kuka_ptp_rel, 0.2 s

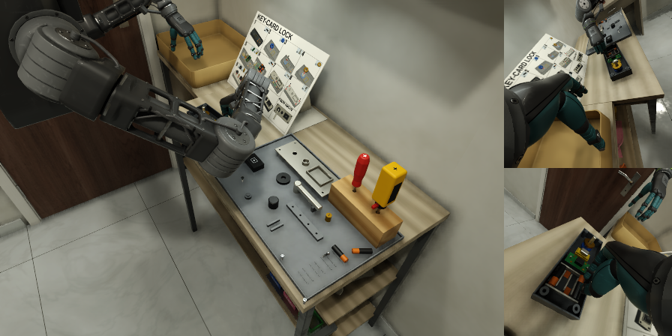R joints 48 29 -71 85 85 -60 -58, 471 -23 45, 1 0 -100, -17 99 0, 5, tips 15 30 124, 16 56 125, 6 44 74, -10 40 66. L joints 8 42 2 103 74 -87 -53, 474 335 153, 0 -1 -100, -42 91 -1, 96, tips 15 12 123, 21 -106 124, 4 -106 125, -13 -107 122. Torso joints 419. Base. Camera 33 -870 783, 37 60 -71, 85 -53 -1

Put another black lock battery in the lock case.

R: PTP_REL {A1 -0.10, A2 0.25, A3 0.08, A4 0.06, A5 0.11, A6 -0.01, A7 -0.24}
R: GRIP(0.0)
R: SET_thumb({thumb_x 0.1, thumb_y 2.9, thumb_z 0.0})
R: SET_index({index_x 0.7, index_y -3.6, index_z -0.3})
